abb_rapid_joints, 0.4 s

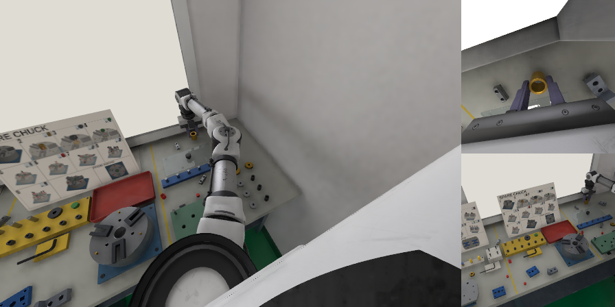R joints 34 85 -86 46 83 -89 16, 917 -129 893, 0 0 -100, -6 -100 0, 33. Torso joints 678. Base. Head -26 49. Camera 241 -34 1467, 59 -29 -75, -44 -90 0
MoveAbsJ [34.0,84.5,-86.1,46.5,83.2,-89.0,15.9], vmax, fine, tool0;
g_MoveTo 33.2;
Set_torso [678.3];
Set_base [0.0,0.0,0.0];
Set_head [-25.8,48.6];

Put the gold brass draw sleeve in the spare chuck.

MoveAbsJ [39.4,87.5,-84.1,58.9,84.5,-93.6,19.6], vmax, fine, tool0;
g_MoveTo 23.2;
Set_torso [682.6];
Set_base [-0.1,0.2,0.0];
